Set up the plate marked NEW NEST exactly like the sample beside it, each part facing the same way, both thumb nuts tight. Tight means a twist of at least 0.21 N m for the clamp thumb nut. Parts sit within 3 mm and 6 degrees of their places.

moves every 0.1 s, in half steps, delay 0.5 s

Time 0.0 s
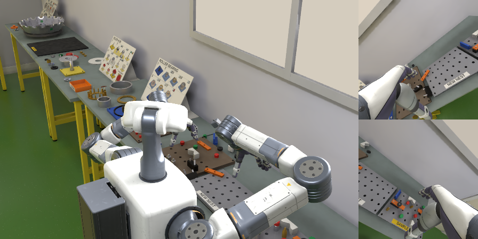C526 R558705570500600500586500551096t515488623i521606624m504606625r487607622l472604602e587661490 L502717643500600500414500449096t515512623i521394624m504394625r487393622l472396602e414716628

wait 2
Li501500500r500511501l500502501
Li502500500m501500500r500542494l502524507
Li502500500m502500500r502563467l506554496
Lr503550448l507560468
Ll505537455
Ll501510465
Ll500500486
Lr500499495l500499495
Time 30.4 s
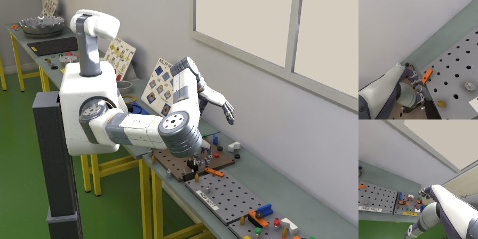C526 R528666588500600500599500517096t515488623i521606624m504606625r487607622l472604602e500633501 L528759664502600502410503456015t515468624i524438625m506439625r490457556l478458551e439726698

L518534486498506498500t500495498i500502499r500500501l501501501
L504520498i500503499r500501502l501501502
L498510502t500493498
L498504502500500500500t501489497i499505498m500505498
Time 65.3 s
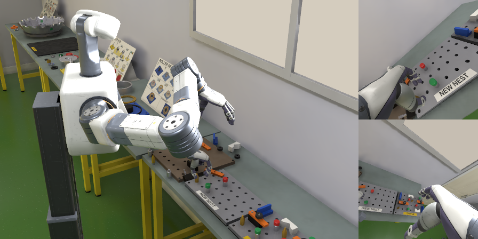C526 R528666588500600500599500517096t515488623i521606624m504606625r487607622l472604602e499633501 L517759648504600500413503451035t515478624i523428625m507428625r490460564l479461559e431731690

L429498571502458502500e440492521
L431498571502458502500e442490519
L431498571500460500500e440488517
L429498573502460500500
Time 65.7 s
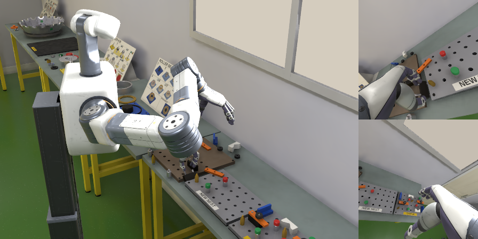C526 R528666588500600500599500517096t515488623i521606624m504606625r487607622l472604602e499633501 L505758660503600501426503432035t515478624i523428625m507428625r490460566l479461559e422731693

L429498573502460502500
L431498571500460502500
L431502571500460502500
L431508571500460500500e438476511
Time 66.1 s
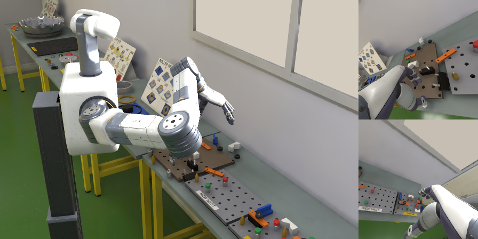C526 R528666588500600500599500517096t515488623i521606624m504606625r487607622l472604602e499633501 L490757675502600502450503413035t515478624i523428625m507428625r490460566l479461559e407729698

L437516565502462500500
L451526551502468500500
L467532533502476502500
L484528518500486502500
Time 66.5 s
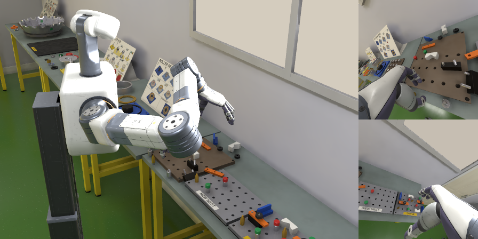C526 R528666588500600500599500517096t515488623i521606624m504606625r487607622l472604602e499633501 L477757689502600503474503403035t515478624i523428625m507428625r490460566l479461559e395726700

L496518506
L502510500
hold
hold
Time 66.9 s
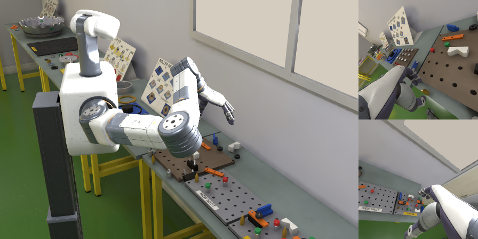C526 R527666588500600500599500517096t515488623i521606624m504606625r487607622l472604602e499633501 L466760699501600503495503400035t515478624i523428625m507428625r490460566l479461559e387723700

hold
L500520500
L502540500t500496500i500504500m500504500
L502552500t500497500i500501500m500501500
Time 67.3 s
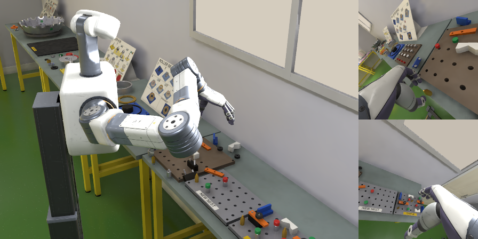C526 R528666588500600500599500517096t515488623i521606624m504606625r487607622l472604602e499633501 L464764702500600503502503400035t515478624i523428625m507428625r490460566l479461559e385723699

L502544502i500504500m500503500e500500496
L500530502t500490500i500511500m500511500
L500520500t500499500i500501500m500501500
Lt500493499i500503499m499503499r500500498l500500499
L500506500t500498500i500504500m500505500r499500500l500500501
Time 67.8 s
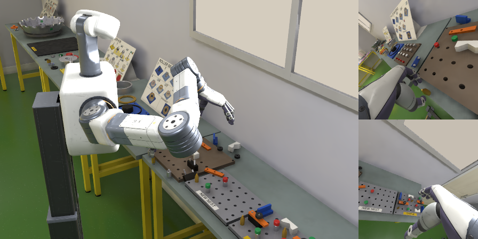C526 R528666588500600500599500517096t515488623i521606624m504606625r487607622l472604602e499633501 L465769702500600503501503400031t515476624i523430625m507430625r490460566l479461559e385724697

Lt500498501i500504501m500504501r500500501l500500501
Lt500499501i500504501m500504501r500500501
Lt500497500i500502500
Lt500495499i500505499m500504499r500500499l500500499
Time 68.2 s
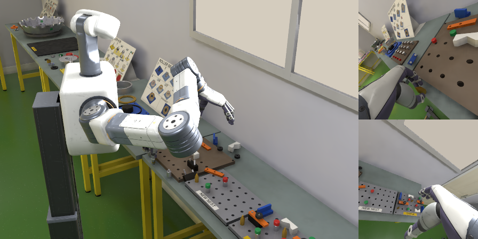C526 R528666588500600500599500517096t515488623i521606624m504606625r487607622l472604602e499633501 L465774702500600503501503400021t515471624i524435625m507435625r490460566l479461559e385724697

Lt501490497i499506498m500506498r500500497l501500497
Lt501488496i499506497m500506497
Lt501491497i499504498m499505498r500500497l501499497
L500494498i499505499r500500497l501500497
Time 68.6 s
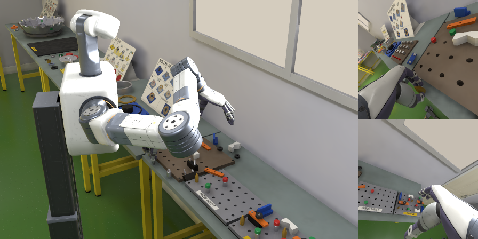C526 R528666588500600500599500517096t515488623i521606624m504606625r487607622l472604602e499633501 L465775702500600503501503400014t515469625i524440626m506439626r490460566l478461560e385724697

L500484498t500490497i499506499m500506498r500500497l500500498
L508468494500506500500t501488497i499507498m500507497r500500497l500500498
L522452484500516500500t500489497i499506498m500506497r500500497l500500498
L545444469500524500500t500490497i499505498l500499498e540508519
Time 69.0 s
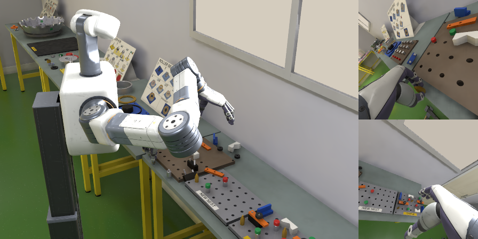C526 R528666588500600500599500517096t515488623i521606624m504606625r487607622l472604602e499633501 L465775702500600503501503400011t515467624i524442625m507441625r490460564l479461557e385724697

L569446451500532500500t500492498i499504499m500504498r500499498l500499498
L587456442500536500500t501493498i499503499
L595464434500538500500t501494499m500503499r499498499l500499499
L597472432500538500500t501495499i499503499r499499500l500499500
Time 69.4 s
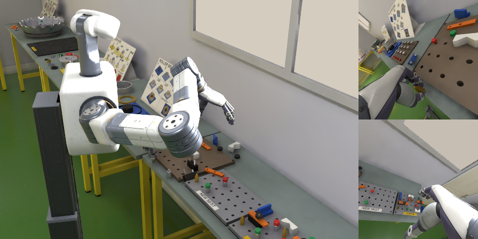C526 R528666588500600500599500517096t515488623i521606624m504606625r487607622l472604602e499633501 L465771701500600503499503400010t515467624i524442626m506441625r490460560l479460554e386724698

L597476430500538500500t500495499i500502499r500499501l500500501
L597480430500538500500r500500502l501501502e594512484
L595482432500538500500t500496499m500502499r500500502l501501502e590508484
L597482430498538498500r500501502l501501502e590504482
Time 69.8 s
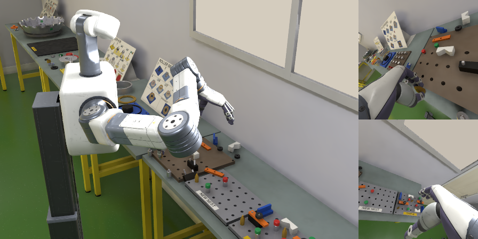C526 R528666588500600500599500517096t515488623i521606624m504606625r487607622l472604602e499633501 L479762692501600503478503402011t515467624i524442626m506441625r490459557l479459552e400728699

L599482430498538498500i499501500r500501502e588502478
L597482432498538500500l500500501
L597484432500538500500i499502500
L597488430500538500500
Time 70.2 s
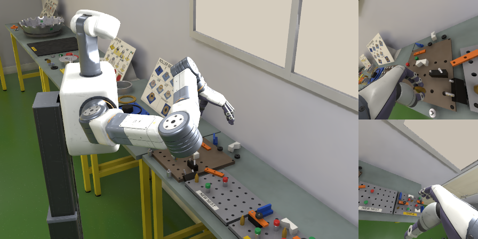C526 R528666588500600500599500517096t515488623i521606624m504606625r487607622l472604602e499633501 L495758681501600504458504409011t515468625i524442625m506441625r490458558l478459553e413731696

L599492430498538498500
L599498430498538498500i500502499l500500501
L597504430498538498500t500497499r500500501e573476473
L593518432498538500500i500501499
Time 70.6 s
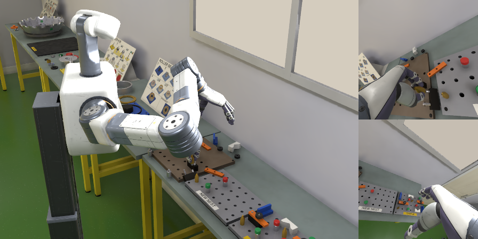C526 R528666588500600500599500517096t515488623i521606624m504606625r487607622l472604602e499633501 L516754666502600503434503425012t515468625i524441626m507441625r490459561l479460555e435730690

L591534438498538498500r500500502l501500501
L575552447498534498500t501494498i500502499r500500501
L553562465498530498500t501492498i499503499m500504499r500500499l500500499
L526558483498520500500t501490497i499504499m499505498r500500497l500500498
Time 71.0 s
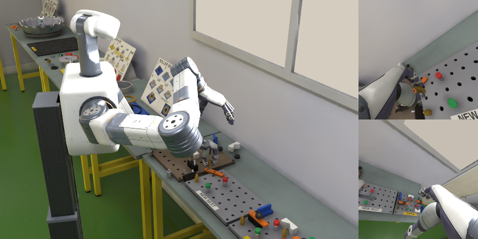C526 R528666588500600500599500517096t515488623i521606624m504606625r487607622l472604602e499633501 L533753654503600502419503441012t515468625i524442626m507441625r490459561l479460555e446728686

L510544494498512500500t501489497i499505499m499506498
L502524498r500500497l501499498
L498512500500502498500t500491498l501499498
Lt500492498m500505498r500499497l500499498
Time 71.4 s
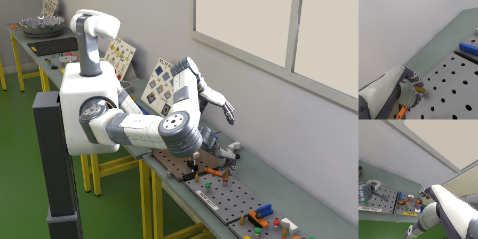C526 R528666588500600500599500517096t515488623i521606624m504606625r487607622l472604602e499633501 L550758642503600502407503463012t515468624i524442625m507441625r490459563l479460557e458724680

Lt500493498i499504499m500504498l500499498
Lt500494498i499503499m500503498r500499499
Lt500496499i499502499r500499501l500500501
Lt500496499m500502499r500500502l500501502
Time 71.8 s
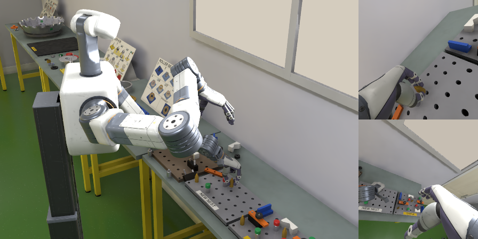C526 R528666588500600500599500517096t515488623i521606624m504606625r487607622l472604602e499633501 L554767639503600501404503472010t516467624i524442626m506441626r490459559l479460554e459723679

L500500500t500495499r500500503l500501502
L500506500t500493498i500503499m500503499r500500501
L500510500498500500500t500492498
L500512500r499500499l500500499
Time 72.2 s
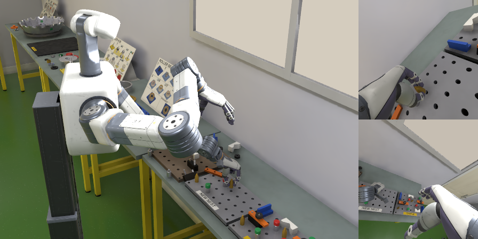C526 R528666588500600500599500517096t515488623i521606624m504606625r487607622l472604602e499633501 L554768639503600501404504473011t515467624i524442626m506441625r490458557l479458552e459724679

L500512500
L500514500t500494498m500504498r500500499
L500516500
L500516500l501500500
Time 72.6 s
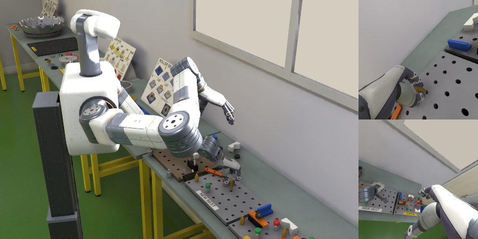C526 R528666588500600500599500517096t515488623i521606624m504606625r487607622l472604602e499633501 L554768639503600501404504472011t515468624i524442625m506441625r490458560l478459554e458724679

L500512498t501492498
L500508498t501491498i499504499m500504498r500499499l500499499
Lt501490498m500505498r500499498
hold
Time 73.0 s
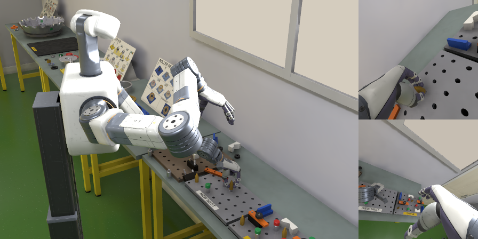C526 R528666588500600500599500517096t515488623i521606624m504606625r487607622l472604602e499633501 L554771639503600500404503472011t515467624i524442625m506441625r490458559l478459553e458724678

Lt501492498l500500499
Lt500493498i499503499m500504499
Lt500495498m500503499r500500501l501500500
Lt500496499i499502499r500501502l501501502
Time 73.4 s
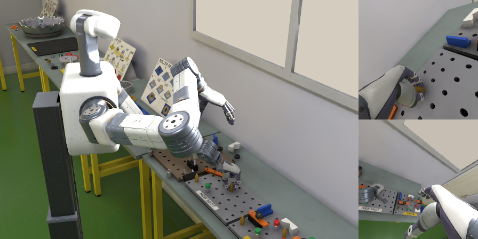C526 R528666588500600500599500517096t515488623i521606624m504606625r487607622l472604602e499633501 L554773639503600500404503473011t515467624i524442625m506441625r490458558l479459553e458724678

Lt500498500i500501500m500501500r500500501l500500501
Lt500499500i501500500m500500499r500500499l499500499
Lt500502500i500498500m500498500
Lt500504500i500496500m500496500l500500499
L500500500t500508500i499490500m500492500r500500502l501500501
Lt500505500i500492500r500502503l501501504
Lt500502500m500496500r500502506l501501503
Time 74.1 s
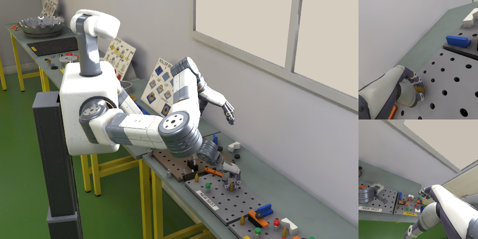C526 R528666588500600500599500517096t515488623i521606624m504606625r487607622l472604602e499633501 L554773639504600500404503473012t515468625i524441626m506440626r490458558l478459552e458724678

L500496502i500499500r500500504l501501505
L500484504r500500504
L500468510500498500500t500505500i500496500m500495500l500501504e506494514
L503450534500494500500t500517500i500484500m500483500r499500502l500500502e507490528
L509444564500488500500t500527500i500473500m500473500r499500502l500500501
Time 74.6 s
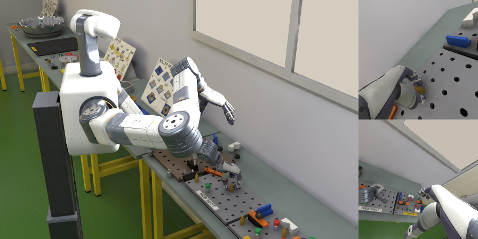C526 R528666588500600500599500517096t515488623i521606624m504606625r487607622l472604602e499633501 L554773639503600500404503473027t515475625i524432626m506433625r490459559l478460554e458724678

L512452594500486500500l500500501
L516464610500484502500
L518478618500484502500
L520486622500484500500
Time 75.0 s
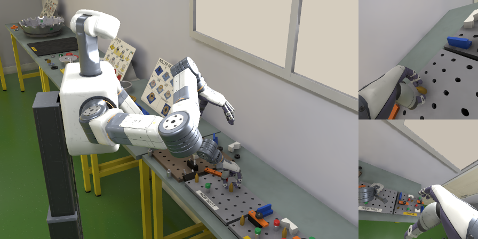C526 R528666588500600500599500517096t515488623i521606624m504606625r487607622l472604602e499633501 L554769640504600500404503472033t515477625i524429626m507429625r491459564l479461559e458723681

L518494620500486500500e495480552
L518494622500484500500e499478550
L518496622500484500500e501478546
L518498622500484500500e501478540
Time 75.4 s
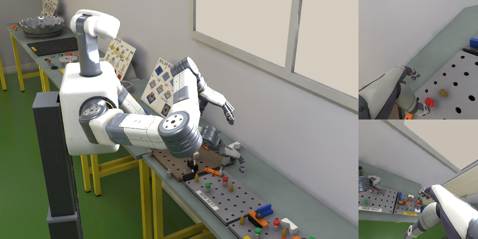C526 R528666588500600500599500517096t515488623i521606624m504606625r487607622l472604602e499633501 L556761658503600500407503463082t515502625i524405626m507405625r490459566l478461560e458721690

L518498620502484502500
L518496622502484500500
L518498620500484500500
L518502620500484500500
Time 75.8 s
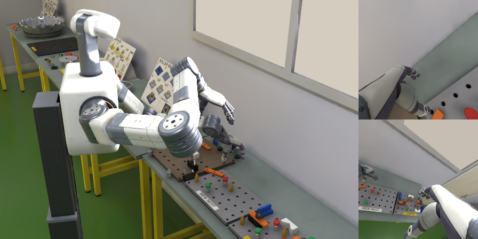C526 R528666588500600500599500517096t515488623i521606624m504606625r487607622l472604602e499633501 L559759681503600500411503454083t515502625i524404626m507404625r490459566l478461560e458717699

L518506620500484500500
L516514618502486500500
L514526596500486500500
L511536570500488500500
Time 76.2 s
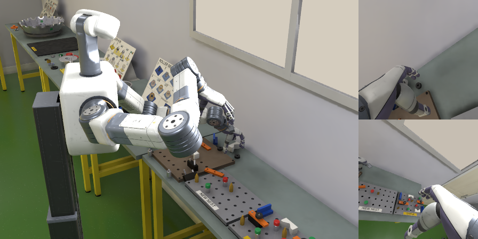C526 R528666588500600500599500517096t515488623i521606624m504606625r487607622l472604602e499633501 L563759705502600501417502445083t515502625i524404626m507404625r490459566l478461560e459712705

L507536538
L504526514
L502514502
hold
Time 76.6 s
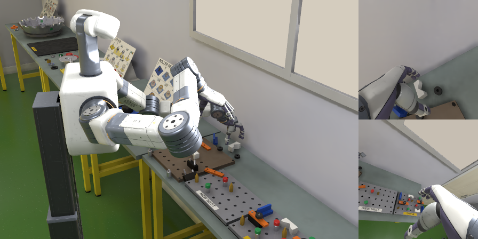C526 R528666588500600500599500517096t515488623i521606624m504606625r487607622l472604602e499633501 L566760727501600501423502437083t515502625i524404626m507404625r490459566l478461560e464707708

hold
hold
L500510498502498500500
L498520496502496500500t500496500i500504500m500504500
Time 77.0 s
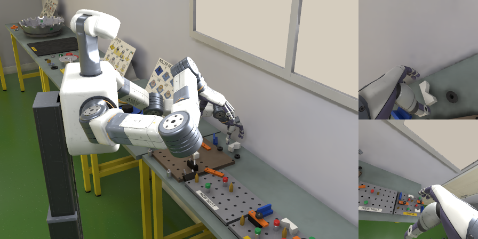C526 R528666588500600500599500517096t515488623i521606624m504606625r487607622l472604602e499633501 L567766734501600500425501434083t515502625i524404626m507404625r490459566l478461560e466705706

L498530496
L500534498i500504500m500505500
L502528500t500497500i500504500m500505500
L500520500t500497500i500504500m500505500
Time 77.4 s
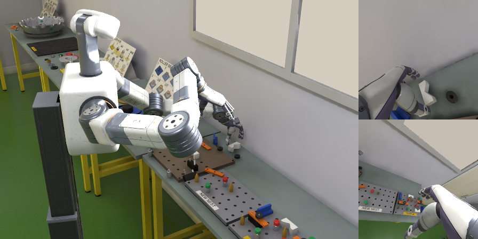C526 R528666588500600500599500517096t515488623i521606624m504606625r487607622l472604602e499633501 L567767735501600501425502433083t515502625i524404626m507404625r490459566l478461560e466706706

L500512502t500497500i500504500m500505500
L500508500t500497500i500504500m500505500
Lt500497500i500504500m500505500
Lt500497500i500504500m500505500
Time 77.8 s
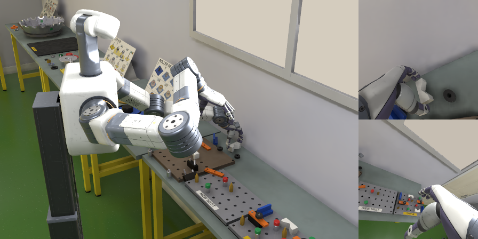C526 R528666588500600500599500517096t515488623i521606624m504606625r487607622l472604602e499633501 L567772734501600502426502432074t515498625i524409626m506409625r490459566l478461560e468706704

Lt500501500i500504500m500500499
Li500504500m500499500
Lt500495500i500501500m500503500l501500499
Lt500488500i500502500m500506500r500500497l501500497
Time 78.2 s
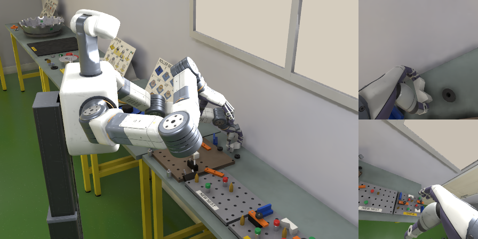C526 R528666588500600500599500517096t515488623i521606624m504606625r487607622l472604602e499633501 L567775734501600502426502432064t515495625i524415626m506416626r490459566l478461560e469706703

Lt501483500i499505500m500508499
Lr500500497l501500497
Lt501485499i499507499m500509498r500500497l501500498
Ll500500498
Lr500500497l500500498
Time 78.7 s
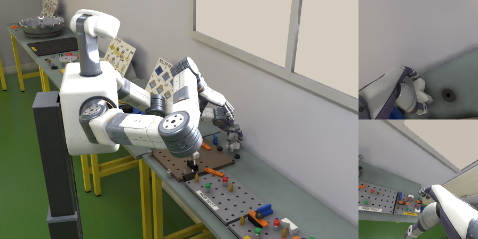C526 R528666588500600500599500517096t515488623i521606624m504606625r487607622l472604602e499633501 L567775734501600502426502432063t515494625i524417626m506417626r490460565l479461559e469706703

L500494500t500485499m500508499l500500498
L500484500500502500500r500499497l500499498
L498470488500512500500
L497458466500528500500r500499498l500499498
L495456436500546500500e457512535
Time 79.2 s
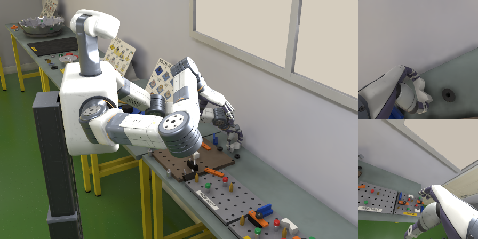C526 R528666588500600500599500517096t515488623i521606624m504606625r487607622l472604602e499633501 L567775734501600502426502432061t515494625i523417625m507417625r490460561l479461555e469706703

L494460406500562500500
L490472384500570502500r500499499l500499499
L490482372498574502500
L493488370498574500500
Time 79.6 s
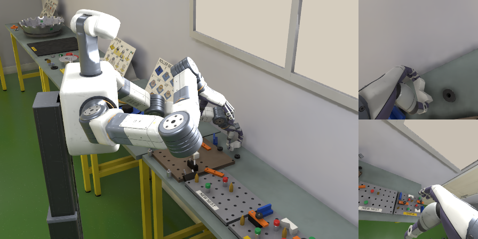C526 R528666588500600500599500517096t515488623i521606624m504606625r487607622l472604602e499633501 L567771733501600502423502436061t515493625i523417625m507417625r490459558l478460553e465707705

L492492372498574500500r500499499
L491492370498574500500
L490490372498574500500
L492490372498574500500
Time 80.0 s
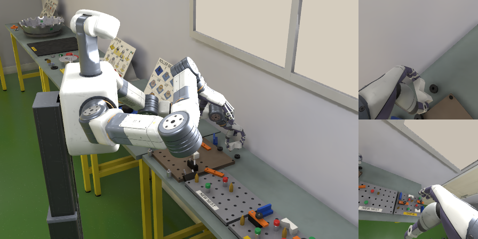C526 R527666588500600500599500517096t515488623i521606624m504606625r487607622l472604602e499633501 L566764715502600502404502470061t515493625i523417625m507417625r490458557l478459551e459709710

L492492372498574500500
L493496370498574502500
L492500372498574502500
L494508384498568500500
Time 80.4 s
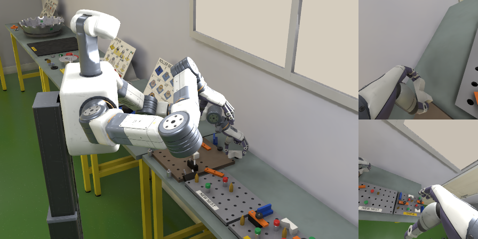C526 R528666588500600500599500517096t515488623i521606624m504606625r487607622l472604602e499633501 L564763690502600501402502518061t515493625i523417625m507417625r490457556l478458551e459709709

L494522408498556500500
L495528442500540500500
L499526470500524500500
L500518492
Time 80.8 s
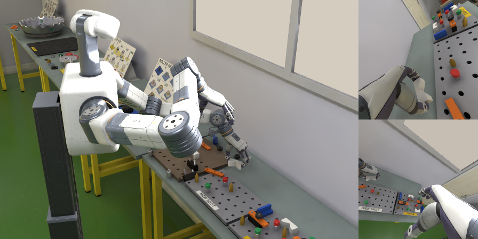C526 R528666588500600500599500517096t515488623i521606624m504606625r487607622l472604602e499633501 L562762666501600500422501562061t515493625i523417625m507417625r490457556l478458551e467708702

L498512500
hold
hold
hold
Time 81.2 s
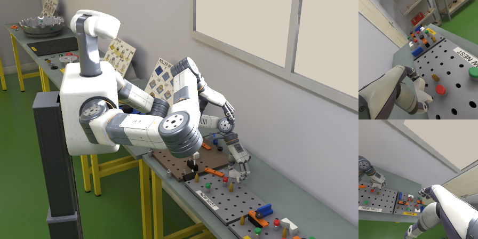C526 R528666588500600500599500517096t515488623i521606624m504606625r487607622l472604602e499633501 L561766650501600499447502585061t515493624i523417625m507417625r490457556l478458551e473707693

L500504502498502500500
L500510506
L500512506
L500512504
